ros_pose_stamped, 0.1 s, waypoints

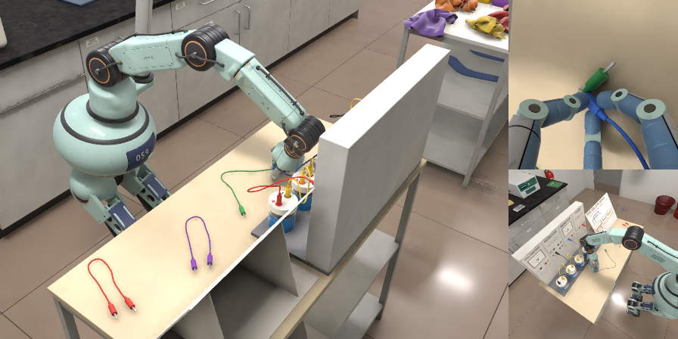R 508 56 18, -45 32 -84, 74 -40 -55, 11, tips 0 -13 146, 12 6 145, -11 6 146. Base. Camera 1028 -1092 984, -37 70 -61, 88 48 2
pose: {position: {x: 0.5081, y: 0.0562, z: 0.0181}, orientation: {x: -0.829, y: -0.480, z: 0.117, w: 0.261}}
gripper: {position: 0.0105}
thumb: {thumb_x: 0.0000, thumb_y: -0.0131, thumb_z: 0.1455}
index: {index_x: 0.0124, index_y: 0.0059, index_z: 0.1454}
middle: {middle_x: -0.0114, middle_y: 0.0060, middle_z: 0.1456}
base: {forward: 0.0000, left: 0.0000, turn_left: 0.000}

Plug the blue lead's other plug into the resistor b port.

pose: {position: {x: 0.5082, y: 0.0563, z: 0.0185}, orientation: {x: -0.831, y: -0.478, z: 0.113, w: 0.262}}
gripper: {position: 0.0000}
thumb: {thumb_x: 0.0000, thumb_y: -0.0078, thumb_z: 0.1430}
index: {index_x: 0.0033, index_y: 0.0015, index_z: 0.1410}
middle: {middle_x: -0.0016, middle_y: 0.0017, middle_z: 0.1408}
base: {forward: -0.0002, left: -0.0002, turn_left: 0.000}
